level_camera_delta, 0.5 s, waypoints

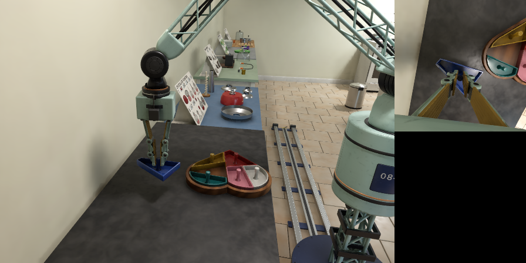R -133 502 864, -1 100 -1, 100 1 -3, 16. Base. Camera 646, 1 42 91, 100 -1 0

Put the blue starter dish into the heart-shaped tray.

R681508588501447499484 B500500500
